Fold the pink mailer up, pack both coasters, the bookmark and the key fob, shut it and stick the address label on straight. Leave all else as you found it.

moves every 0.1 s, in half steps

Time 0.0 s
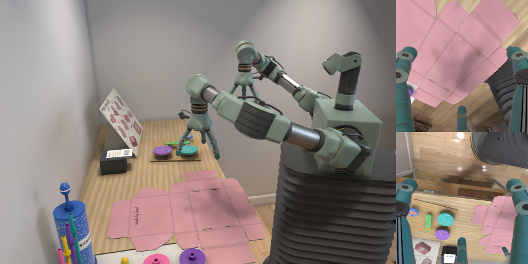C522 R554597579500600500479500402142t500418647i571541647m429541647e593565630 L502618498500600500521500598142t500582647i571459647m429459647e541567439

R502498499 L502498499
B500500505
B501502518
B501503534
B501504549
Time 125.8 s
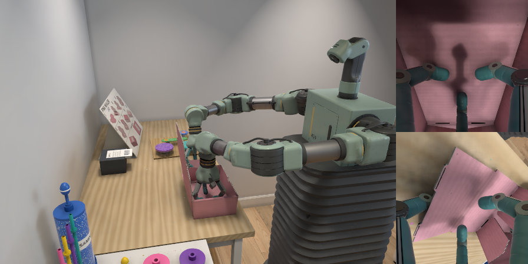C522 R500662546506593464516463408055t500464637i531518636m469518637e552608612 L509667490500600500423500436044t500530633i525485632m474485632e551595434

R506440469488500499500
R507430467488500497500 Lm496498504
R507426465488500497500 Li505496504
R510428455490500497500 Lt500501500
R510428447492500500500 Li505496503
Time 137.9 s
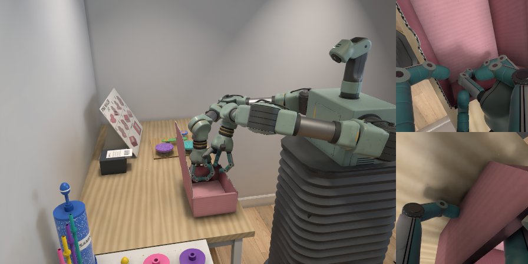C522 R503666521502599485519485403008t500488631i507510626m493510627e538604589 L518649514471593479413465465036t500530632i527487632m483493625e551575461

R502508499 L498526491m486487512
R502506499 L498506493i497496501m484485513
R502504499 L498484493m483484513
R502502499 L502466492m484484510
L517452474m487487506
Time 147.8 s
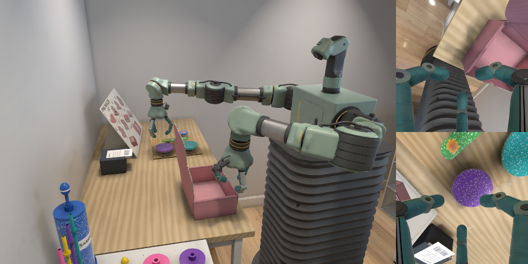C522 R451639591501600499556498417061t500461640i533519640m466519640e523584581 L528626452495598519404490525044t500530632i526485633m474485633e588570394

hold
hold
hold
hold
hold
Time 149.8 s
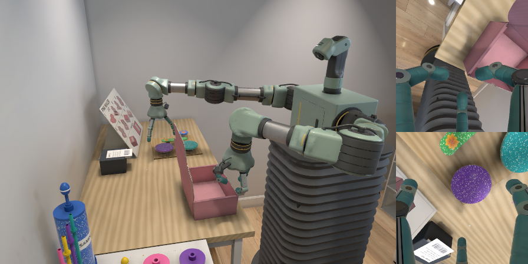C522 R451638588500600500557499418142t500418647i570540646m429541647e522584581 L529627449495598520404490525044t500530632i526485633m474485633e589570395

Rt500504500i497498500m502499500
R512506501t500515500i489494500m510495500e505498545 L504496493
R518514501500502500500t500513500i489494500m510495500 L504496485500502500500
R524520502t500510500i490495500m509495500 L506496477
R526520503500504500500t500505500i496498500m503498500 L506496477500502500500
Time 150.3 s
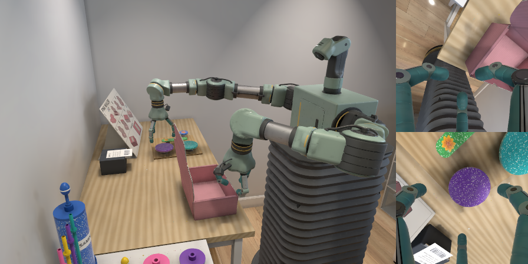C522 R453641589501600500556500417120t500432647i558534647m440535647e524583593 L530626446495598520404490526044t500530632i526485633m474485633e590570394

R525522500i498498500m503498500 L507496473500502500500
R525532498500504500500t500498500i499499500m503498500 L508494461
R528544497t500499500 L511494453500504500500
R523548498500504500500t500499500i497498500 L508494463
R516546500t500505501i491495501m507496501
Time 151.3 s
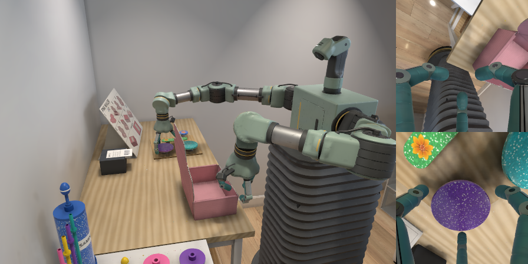C522 R458657589501600500553500415114t500435647i556533646m444532647e527590605 L531626438496598520405490528044t500530632i526485633m474485633e595571391

hold
hold
hold
R504496499
R505496497 L504496499
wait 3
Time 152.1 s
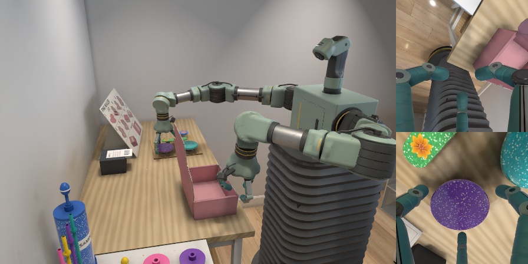C522 R458656588501600500553500415114t500435647i556533646m444533647e527590605 L531625438496598520405490528044t500530632i526485633m474485633e595571391

L502498501
hold
Rt500508500i495497500m504497500
hold
Rt500506500i495497500m504497500
Rt500501500i495497500m504498500
Ri495497500m504498500
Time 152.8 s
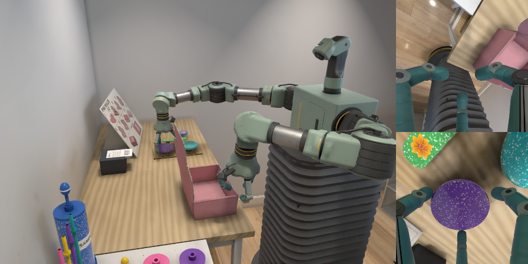C522 R458656588501600500553500415100t500442647i550529646m449529647e527590605 L531625438496598520405490528044t500530632i526485633m474485633e595571391

Rt500501500i495497500m504498500
Rt500502500i495497500m504498500
Rt500504500i495497500m504498500
Rt500504500i495497500m504498500
Rt500499500i500500501m504497500
Rt500499500i499499500m501500500
Rt500505500i493496500m506497500
R504494501t500510500i487492499m512493499
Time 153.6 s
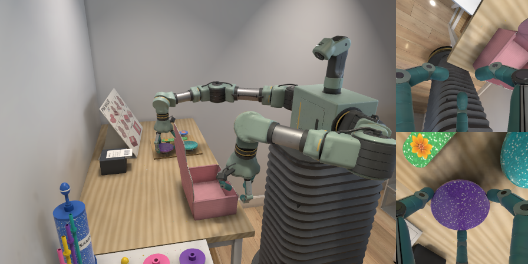C522 R458656588501600500553500415090t500444647i544526647m455526647e527590605 L531625438496598520405490528044t500530632i526485633m474485633e595571391

R504488501t500513499i484490498m516491498
R506478502
R506466502i485491498
R504458501
R504452501
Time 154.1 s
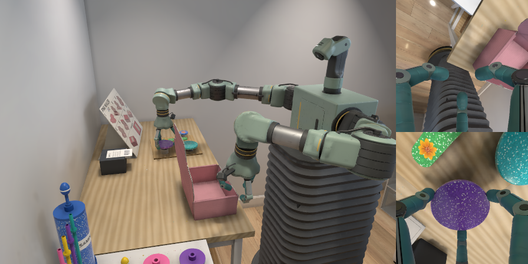C522 R458651589501600500553500415088t500445646i543525647m456525647e527587606 L531625438496598520405490528044t500530632i526485633m474485633e595571391

R502458501
R504474499
R504488499
hold
R504496501
hold
R514492485500502500500
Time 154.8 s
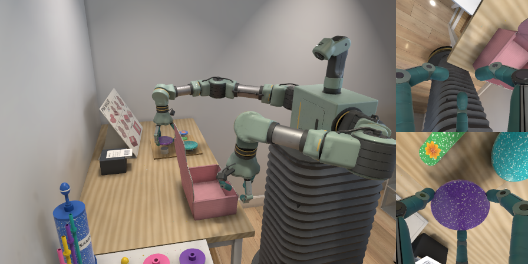C522 R458647589501600500553500415088t500445646i543525647m456525647e527585605 L531625438496598520405490528044t500530632i526485633m474485633e595571391

R538484460500504500500
R562472432499508502500
R584464411499512502500
R596462395498514499500
R603468387499514498500
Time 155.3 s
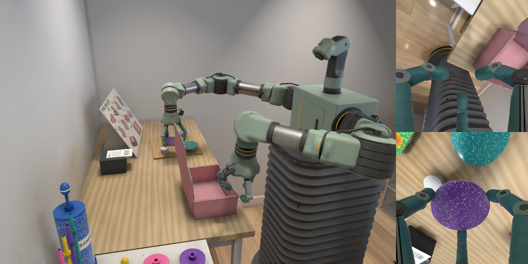C522 R471642574500600500548500412088t500445646i543525647m456525647e531581613 L531625438496598520405490528044t500530632i526485633m474485633e595571391

R602472382499514498500
R599478379500514500500
R595482376500514500500
R596490375499512498500
R591496371499512498500
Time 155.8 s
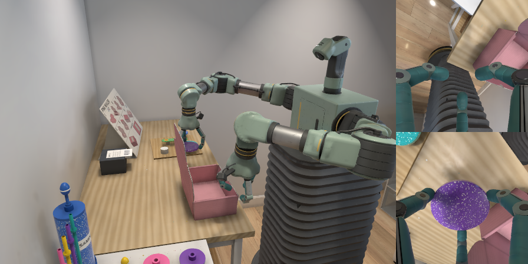C522 R493638547500600500538500407088t500445646i543525647m456525647e529580608 L531625438496598520405490528044t500530632i526485633m474485633e595571391

R582500365499512498500
R567500357498512499500
R554500353498510499500i484492498m515492498
R540498349500510500500
R533498347500510500500
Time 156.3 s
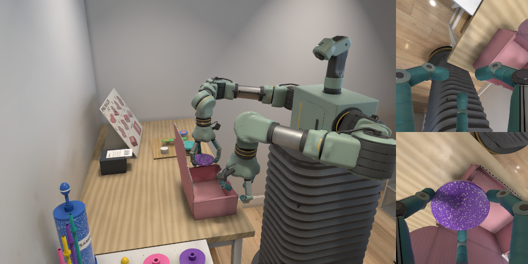C522 R507638516500600500530500405088t500445646i543525647m456526647e523581584 L531626438496598520405490528044t500530632i526485633m474485633e595571391

R529500346500510500500
R528504350498510499500
R525520370498508501500
R518544401498506501500
R510568439
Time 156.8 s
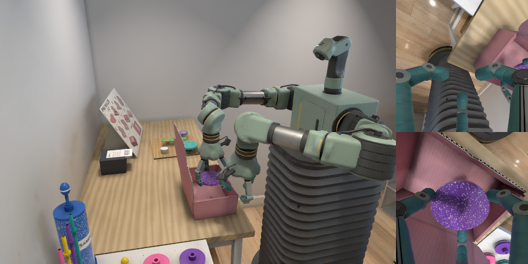C522 R512642484501600500523500403088t500445646i543525647m456526647e525584553 L531626437496598520405490528044t500530632i526485633m474485633e595571391

R503584466
R500584484
R500572492
R501556496
R502546501
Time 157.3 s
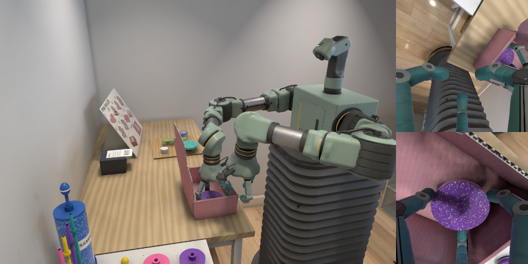C522 R512658479501600500523500403088t500445646i543525647m456526647e526596548 L531626438496598520405490528044t500530632i526485633m474485633e595571391

R503532503
R503518505
Rt500511500m516493498
hold
hold
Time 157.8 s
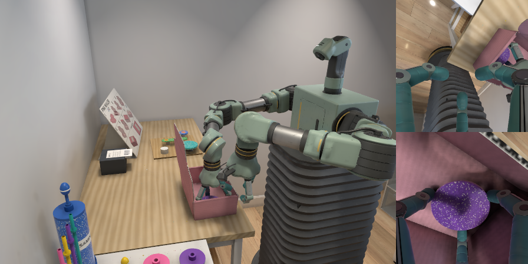C522 R512663479500600499523499403088t500445647i543526647m456526647e526599548 L531625438496598520405490528044t500530632i526485633m474485633e595571391

Rt500508500i488493499m512495499
Rt500503500i496498500m504498500
Rt500499500i501500500m499500500
Rt500498500i502501500m498501500
Rt500497500i503502500m497501500
Rt500496500i504502500m497502500
Rt500493500i510506500m492505500
Rt500497500i512506500m491505500
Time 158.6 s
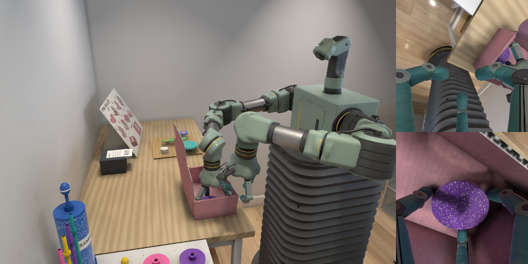C522 R512664479500600499523499403096t500441647i546527646m453527647e526599548 L531626438496598520405490528044t500530632i526485633m474485633e595571391

Ri511505500m492505500
Ri508503500m496502500
R502494501i504502499m499501500
R501466502i499499500
R503432505i496498500m501500500
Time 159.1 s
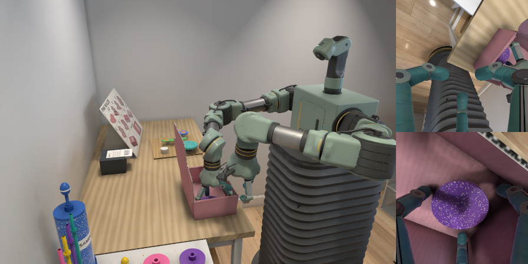C522 R513663479500600500523500403112t500439647i558533646m445532647e526598548 L531626438496598520405490528044t500530632i526485633m474485633e595571391

R500402515i496498500m502499500
R500392531
R494406569i498499500
R490430607
R484454637501498498500
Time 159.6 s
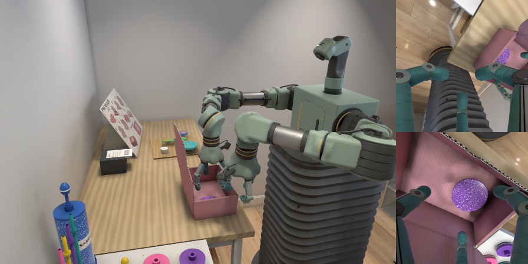C522 R511643489500600500523500403108t500439647i554531646m446531647e523585559 L531626437496598520405490528044t500530632i526485633m474485633e595571391

R481464646501494498500
R480476650501488498500
R478484651500482500500
R477494649502474501500
R475498649502470501500
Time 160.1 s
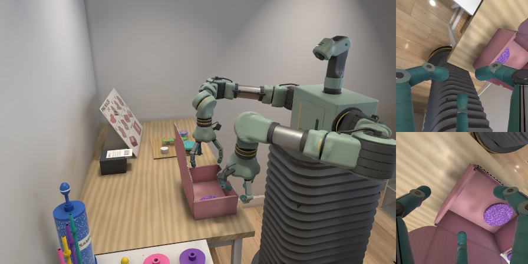C522 R506638522500600499533499405108t500439647i553531646m446531647e524581590 L531626438496598520405490528044t500530632i526485633m474485633e595571391

R471498647502468501500
R466500650500468500500
R465500652501470498500
R465500652501474498500
R468500651502476501500
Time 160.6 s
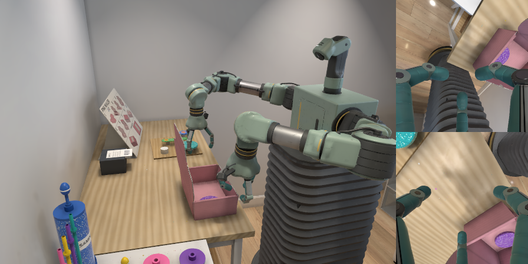C522 R499638551501600499552499415108t500439647i553531646m446531647e533579617 L531625438496598520405490528044t500530632i526485633m474485633e595571391

R468500651502478501500
R470500651502480501500
R471500647500480500500
R474500630500482500500
R478498604500486500500
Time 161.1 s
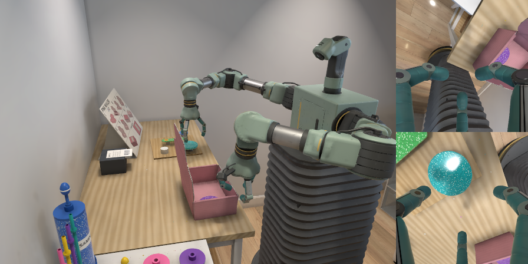C522 R491639587501600499567499425108t500439647i553531646m446531647e545579634 L531625438496598520405490528044t500530632i526485633m474485633e595571391

R489498563502492501500
R497496528
hold
hold
hold
